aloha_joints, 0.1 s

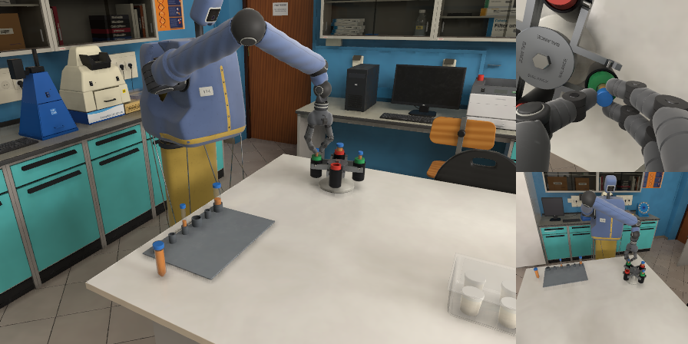R joints 114 -6 -111 102 -65 20 -37, 591 239 1077, -2 -5 -100, -59 -81 5, 6, tips 0 -16 176, 15 14 178, -15 12 178. Torso joints 790. Base. Camera 1724 -1063 1666, -71 59 -38, 65 76 -2
[1.990, -0.103, -1.937, 1.783, -1.127, 0.351, -0.639, 0.04, 0.000, -0.016, 0.176, 0.015, 0.014, 0.178, -0.015, 0.012, 0.178, 0.790, 0.000, 0.000, 0.000]

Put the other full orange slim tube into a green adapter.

[1.990, -0.103, -1.937, 1.783, -1.127, 0.351, -0.639, 0.07, 0.000, -0.019, 0.176, 0.015, 0.016, 0.178, -0.015, 0.014, 0.178, 0.790, 0.000, 0.000, 0.000]
